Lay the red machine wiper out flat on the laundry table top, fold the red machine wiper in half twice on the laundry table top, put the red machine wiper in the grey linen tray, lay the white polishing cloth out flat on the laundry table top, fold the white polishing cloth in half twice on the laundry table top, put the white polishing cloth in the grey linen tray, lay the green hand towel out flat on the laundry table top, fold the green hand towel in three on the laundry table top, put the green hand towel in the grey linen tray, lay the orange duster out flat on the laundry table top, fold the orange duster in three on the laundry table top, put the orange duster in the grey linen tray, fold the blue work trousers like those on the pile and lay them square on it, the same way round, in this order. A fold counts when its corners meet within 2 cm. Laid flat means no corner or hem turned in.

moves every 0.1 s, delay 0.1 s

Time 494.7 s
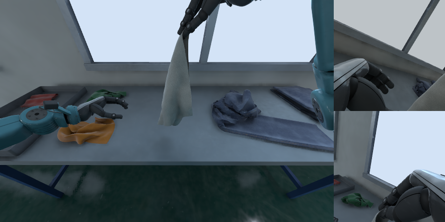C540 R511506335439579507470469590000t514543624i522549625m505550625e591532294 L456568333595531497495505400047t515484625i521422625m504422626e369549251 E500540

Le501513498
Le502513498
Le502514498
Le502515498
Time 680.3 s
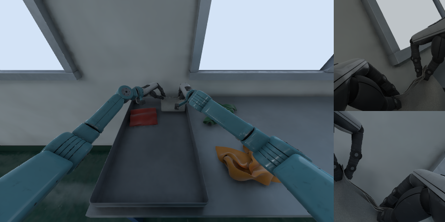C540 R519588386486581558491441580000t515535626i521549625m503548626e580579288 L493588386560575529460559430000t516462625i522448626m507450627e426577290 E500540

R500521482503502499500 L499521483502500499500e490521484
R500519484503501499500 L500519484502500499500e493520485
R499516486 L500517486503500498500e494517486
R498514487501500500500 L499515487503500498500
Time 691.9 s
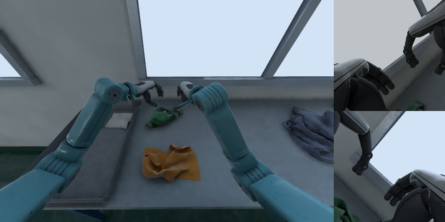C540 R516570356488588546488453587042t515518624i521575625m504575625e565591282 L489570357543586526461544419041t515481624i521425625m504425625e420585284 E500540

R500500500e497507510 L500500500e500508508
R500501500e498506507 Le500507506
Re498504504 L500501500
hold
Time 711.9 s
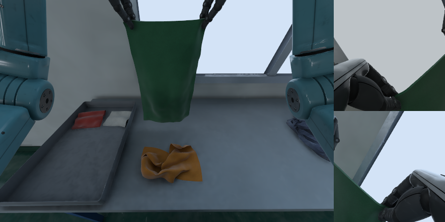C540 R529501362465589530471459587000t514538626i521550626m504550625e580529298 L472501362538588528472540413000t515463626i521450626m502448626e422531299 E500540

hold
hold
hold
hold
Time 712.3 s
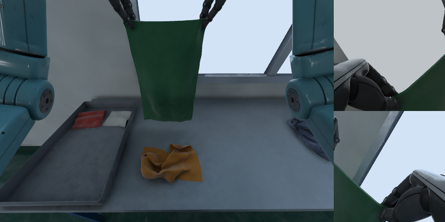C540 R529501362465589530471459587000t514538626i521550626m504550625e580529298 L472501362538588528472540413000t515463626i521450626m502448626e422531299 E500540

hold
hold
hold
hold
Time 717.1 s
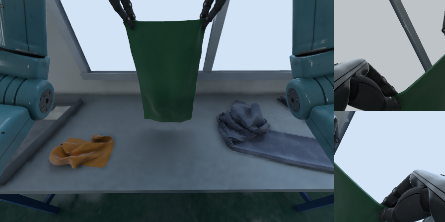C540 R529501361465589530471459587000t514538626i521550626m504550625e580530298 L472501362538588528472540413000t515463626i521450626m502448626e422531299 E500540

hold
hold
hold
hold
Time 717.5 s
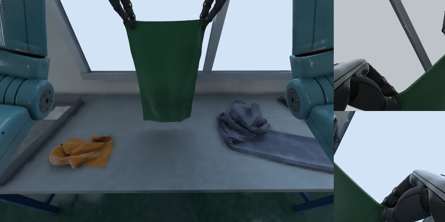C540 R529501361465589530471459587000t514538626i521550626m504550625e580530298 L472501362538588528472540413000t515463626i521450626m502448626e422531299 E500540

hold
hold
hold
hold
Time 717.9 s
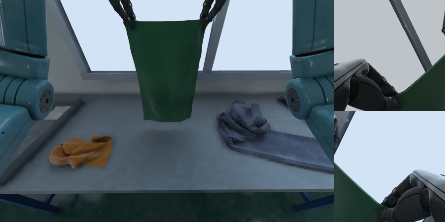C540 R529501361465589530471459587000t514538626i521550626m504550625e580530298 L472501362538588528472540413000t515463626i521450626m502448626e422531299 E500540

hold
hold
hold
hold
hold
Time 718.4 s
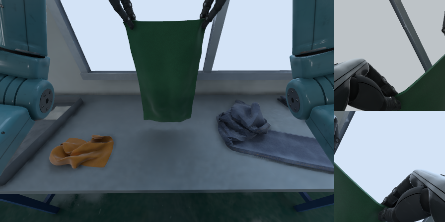C540 R529501361465589530471459587000t514538626i521550626m504550625e580530298 L472501362538588528472540413000t515463626i521450626m502448626e422531299 E500540

hold
hold
R499502516503500501500 L499502516503500499500
R499505533505500502500 L498504533506500499500
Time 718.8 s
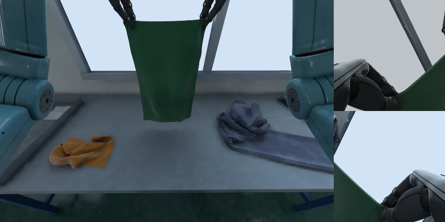C540 R529501362465589531471459586000t514538626i521550626m504550625e580530299 L472501363538588529472541413000t515463626i521450626m502448626e422531299 E500540

R500507542506499503500 L498506541507499499500
R501506542507499503500 L499506540508499498500
R501505540507500503500 L500505538508499498500
R500506539507500503500 L499506537508499499500
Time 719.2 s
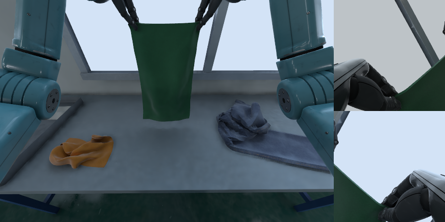C540 R528504381461584538472450582000t514538626i521550626m504550625e574530300 L471504382540583538474550418000t515463626i521450626m502448626e426530300 E500540

R500507534508501503500 L500507532508498499500
R501507528508503502500 L501507527508497499500
R502506525507504501500 L501506524507497499500
R501506524507504500500 L500505523507497499500
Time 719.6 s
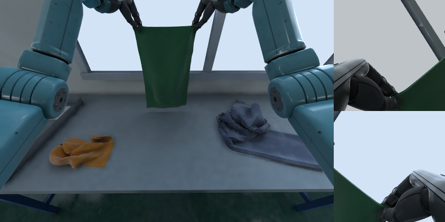C540 R528507394460578547476441577000t514538626i521550626m504550625e570529300 L471507394540578548477559422000t515463626i521450626m502448626e431530300 E500540

R500506524507504500500 L500506524507496499500
R500507522507503501500 L500508522507496500500
R500508513504502501500 L500509514
R500510504 L500511505
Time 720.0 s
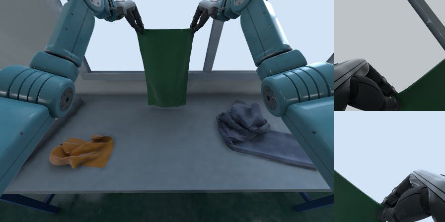C540 R529509403461574555479435573000t514538626i521550626m504550625e566529301 L471509402538574555480565426000t515463626i521450626m502448626e434530301 E500540

R499511500 L500511500
R499512498 L500512498
R500514493499498500500 L499514493499502499500
R501515487498496501500 L499516487498504499500
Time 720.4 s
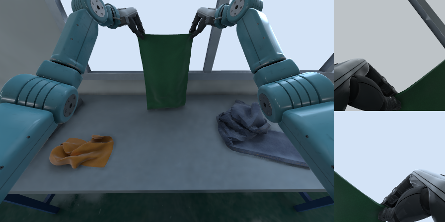C540 R528514403461574555480435573000t514538626i521550626m504550625e567533301 L471514402538574556481565427000t515463626i521450626m502448626e433534301 E500540

R501515485498495501500 L498515484498505499500
R502515484497495501500 L499515483497505499500
R501518483497496501500 L500517482497503499500
R501521483497499500500 L501519482497502500500
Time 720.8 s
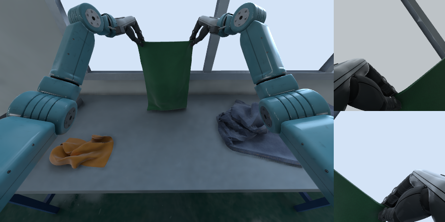C540 R528522395457575550475437574000t514538626i521550626m504550625e574545300 L471522394543575550477563426000t515463626i521450626m502448626e426547300 E500540

R501522484497500499500 L501521483497501501500
R500520484 L500521484
R501520486498499500500e513519493 L500521486498500500500
R501521487498499500500 L500521488498500500500
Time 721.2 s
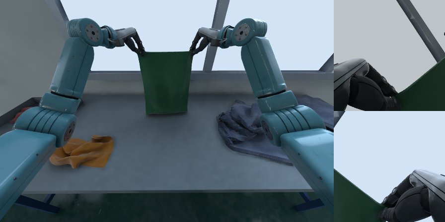C540 R529530389457577548475439575000t514538626i521550626m504550625e578553299 L471530388542577548476561424000t515463626i521450626m502448626e423554299 E500540

R500521488 L500522489
R499520489499500499500 L500521489e490516493
R500512493 L500513493499501500500
R500504497499500500500
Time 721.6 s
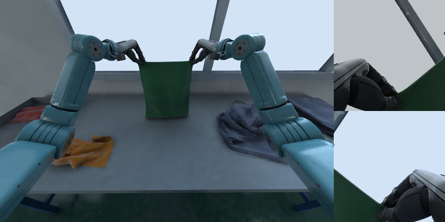C540 R529538384458578546474441576000t514538626i521550626m504550625e583562295 L471539384542578547476559423000t515463626i521450626m502448626e419563295 E500540

L500501500
hold
hold
hold
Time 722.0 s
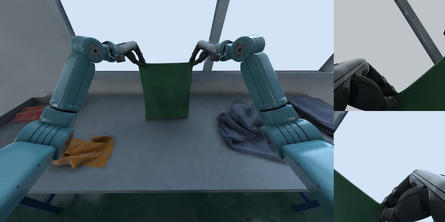C540 R529539384458578546475441577000t514538626i521550626m504550625e583562295 L471539384542578546475559423000t515463626i521450626m502448626e419563295 E500540

hold
hold
hold
B493500500
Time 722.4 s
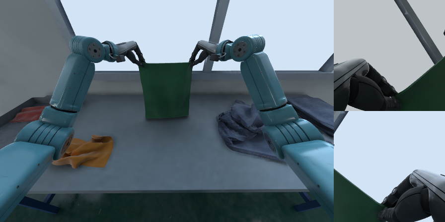C540 R529539384458578546475441577000t514538626i521550626m504550625e582562295 L471539384542578546475559423000t515463626i521450626m502448626e419563295 E500540

B478499501
B463499502
B454498502
B455498501
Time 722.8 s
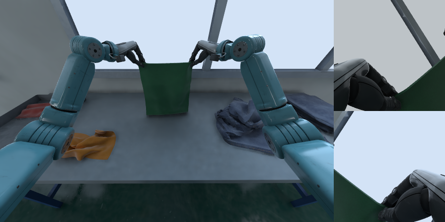C540 R529538384458578546474441577000t514538626i521550626m504550625e583562296 L471539384542578546475559423000t515463626i521450626m502448626e419563295 E500540

B465498501
B481499501
hold
hold
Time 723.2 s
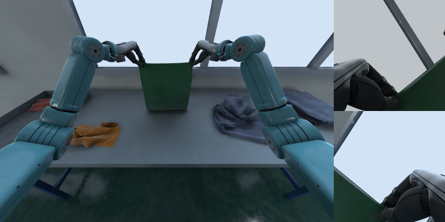C540 R529538384458578546475441577000t514538626i521550626m504550625e582562296 L471539384542578546475559423000t515463626i521450626m502448626e419563296 E500540

hold
hold
hold
hold
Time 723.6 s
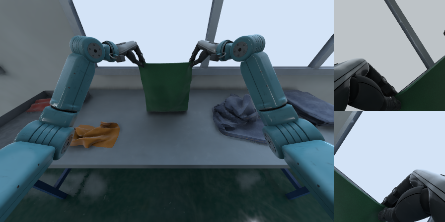C540 R529538384458578546475441577000t514538626i521550626m504550625e582562296 L471539384542578546475559423000t515463626i521450626m502448626e419563295 E500540

hold
hold
hold
hold
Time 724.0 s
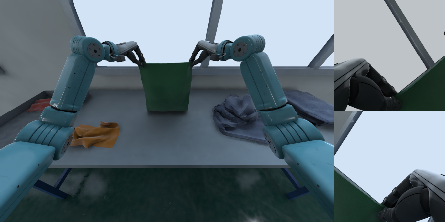C540 R529538384458578546475441577000t514538626i521550626m504550625e582562295 L471539384542578546475559423000t515463626i521450626m502448626e419563295 E500540

hold
hold
hold
hold
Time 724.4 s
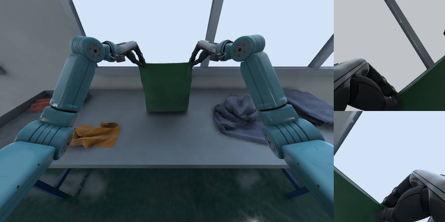C540 R529539384458578546475441577000t514538626i521550626m504550625e582562295 L471539384542578546475559423000t515463626i521450626m502448626e419563295 E500540

hold
hold
hold
hold
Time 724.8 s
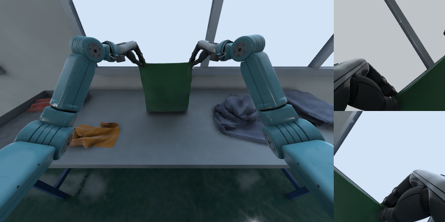C540 R529539384458578546475441577000t514538626i521550626m504550625e582562295 L471539384542578546475559423000t515463626i521450626m502448626e419563295 E500540

hold
hold
hold
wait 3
R500513488 L500512488
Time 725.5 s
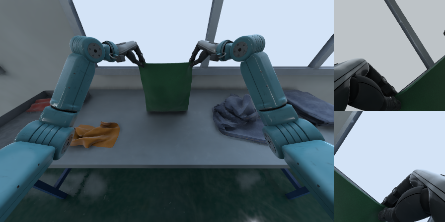C540 R529539384458578546475441577000t514538626i521550626m504550625e582562295 L471539384542578546475559423000t515463626i521450626m502448626e419563295 E500540

R500527476501500500500 L499525476
R500534471 L499531470501500500500
R499532471 L500529471
R499532470500500501500 L500530471
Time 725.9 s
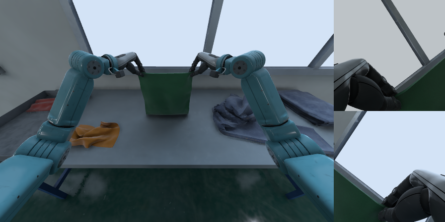C540 R529549375458578547475440576000t514538626i521550626m504550625e587571290 L471549374542578547476560424000t515463626i521450626m502448626e415573290 E500540

R500532469501500501500 L499530471
R500533469 L500530471501500499500
R501534468501500500500 L500531470502500499500
R501535468502500501500 L501533470502501500500
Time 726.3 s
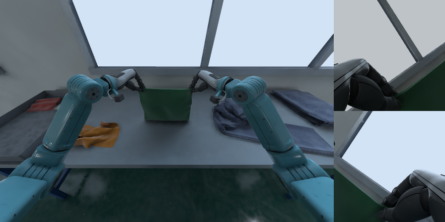C540 R528563362457577548476439575000t514538626i521550626m504550625e592584279 L471561362543576548476561424000t515463626i521450626m502448626e410585280 E500540

R501535468502500501500 L501534469502501500500
R501534469502499501500 L501535469502500499500
R500533470502499501500 L500534469502500499500
R500530474502499501500 L500531472502501499500
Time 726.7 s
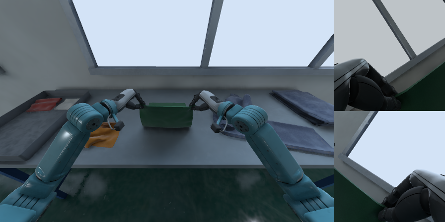C540 R529579347456574551476436573000t514538626i521550626m504550625e597598259 L472577347543574551477564427000t515463626i521450626m502448626e405599260 E500540

R500526477502499501500 L500528476502502499500
R499524479502498501500 L500527478502502499500
R499524478 L500526478502502499500
R500524478502499501500 L499525478502501499500
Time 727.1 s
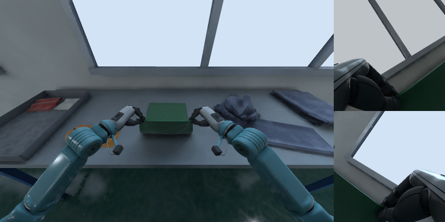C540 R529588339454572552476433571000t514538626i521550626m504550625e599601249 L472587338546572552476566429000t515463626i521450626m502448626e403603249 E500540

R500523478502498501500 L498525479502501499500
R501524478502498501500 L499525479502502499500
R501524479502498501500 L500524479502502499500
R501523481502499501500 L500522480502501499500
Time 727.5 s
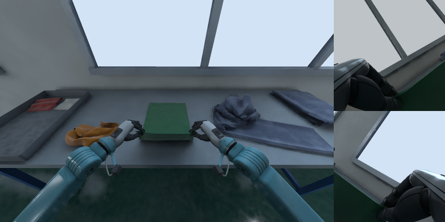C540 R529599328452569553475431568000t514538626i521550626m504550625e601604232 L471599328548569554476569432000t515463626i521450626m502448626e400605232 E500540

R501522483502499501500 L499521481502501499500
R501522484502499502500 L499520482502501498500
R500522484 L500520482
R500521484502500501500 L501520482502501499500
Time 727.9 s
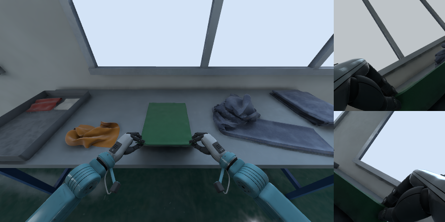C540 R529608321450567555476428566000t514538626i521550626m504550625e601604222 L471607320550567555476572434000t515463626i521450626m502448626e400605221 E500540

R500519483502500501500 L501520483502501499500
R500516485502499502500 L500518485502500499500
R500514488503499501500 L500514487503500498500
R500513488503500501500 L499512488503500498500
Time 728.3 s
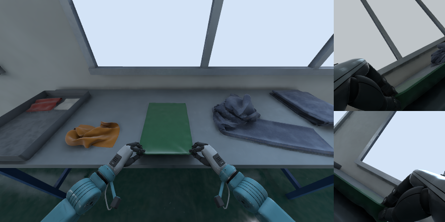C540 R529615316448564556477426563000t514538626i521550626m504550625e601604215 L472614315551564557477574437000t515463626i521450626m502448626e401604214 E500540

R500511488503500501500 L499511489503500499500
R500507493502500501500 L500507493
hold
R500500500
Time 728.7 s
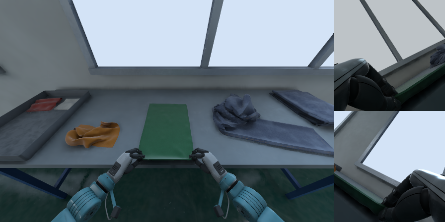C540 R529618312447561559478423560000t514538626i521550626m504550625e600603210 L472618311552562559478576439000t515463626i521450626m502448626e401604209 E500540

hold
hold
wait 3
R501500501 L500499501
hold
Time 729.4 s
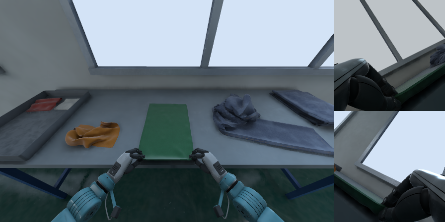C540 R529618312447562559478424561000t514538626i521550626m504550625e600603210 L472617311552562559478576439000t515463626i521450626m502448626e401604209 E500540

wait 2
R500499501t504531486i498482491m500492495 L501500501t503468486i498519491m502510494
R499497502t503520492i499490495m500496497 L501499502t502478492i499511495m502506496
R499496503t501502498i500505501m500506500 L501498503t500496497i500497499m502496498
R499497503t501502499i500502499m501502500 L501498503t500497499i500499500m502499499
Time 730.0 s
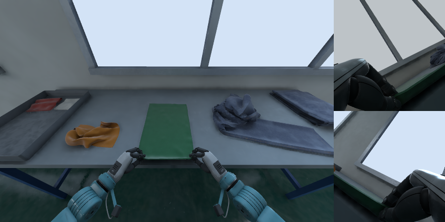C540 R529618313447562559478423561000t514539625i522552626m504552625e600603211 L472617312552562559478576439000t515462626i521448626m503447626e401604210 E500540

R499498503t501496499i499507499m501507500 L502499503500501500500t500502499i500494499m501495499
R500498502t501498500i499504499m500504501 L501499502t500501499i500497499m500497500
R504498496t501492499i499509499m500508500 L496498496t499506498i500491498m500491499
R509498489t500496500i500503500m500503500 L492498490t500502499i500497500m500498500
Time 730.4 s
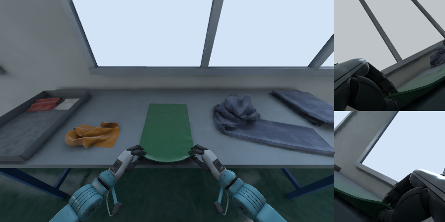C540 R529617314447562559478424561007t515537624i521558625m504558625e600603211 L472616313552562559478576439006t516463624i521443625m504442625e401604211 E500540

R511498486t500492500i500506500m500506500 L489499487t500507500i500494500m500495500
R511497487500499499500t500496500i500502500m500503500 L489497488i500496501m500496501
R507488490495496498500t500492500i500507500m500508500 L493488491495504502500t500510500i500491500m500491500
R501481495490493496500t500491500i500509500m500509500 L498482495490507504500t500510500i500491500m500491500
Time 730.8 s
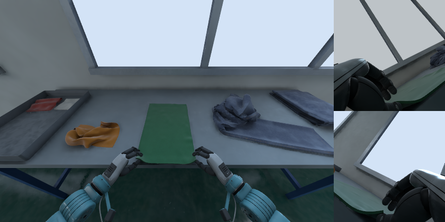C540 R533616309447562558477424560019t515530624i521564625m504564625e604599208 L468615308553562559478576439018t515469624i521436625m504437625e397600207 E500540

R494484508489494494500 L503485507489506506500
R489493519490497494500t500496500 L507492519490503506500
R487497525490498494500 L509496526490502506500
R487498526490498493500 L509497527491502507500
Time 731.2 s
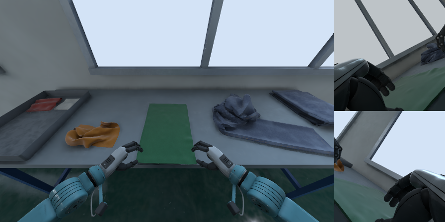C540 R530610312449574543467436570036t515521624i521572625m504572625e611597223 L470610312551574544467563430036t515479624i521428625m504428625e390597222 E500540

R487497525491498493500 L509497527491502507500
R488497523492498494500 L509498525491502506500
R493498514495499496500 L505499516
R498499505
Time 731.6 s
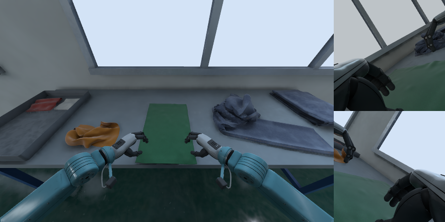C540 R525610321455584532459449576037t515521624i521573625m504573625e608598239 L473610322545584532460551424037t515479624i521427625m504428625e392598239 E500540

L500499499500500500500
hold
hold
hold
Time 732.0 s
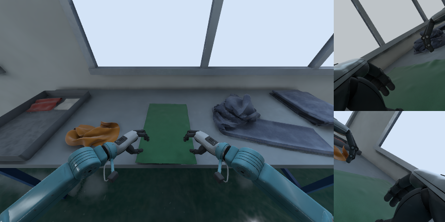C540 R525610322456584532459450576037t515521624i521573625m504573625e608598240 L473610322544584531459550424037t515479624i521427625m504428625e392598239 E500540

hold
hold
R500501500 L500502501
R499506502499500500500 L500507502499500501500
R498513503 L500512503
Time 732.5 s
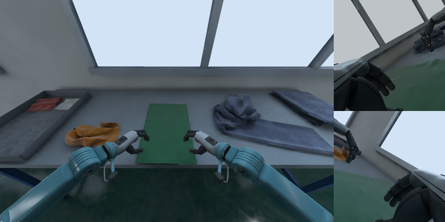C540 R525611322456584531459450576037t515521624i521573625m504573625e607598240 L473611323544584531459550423037t515479624i521427625m504428625e392598239 E500540

R498516504499500500500 L500515504
R498515503499500500500 L501515505
R499511502 L501512503499500501500
R500508500 L500508500
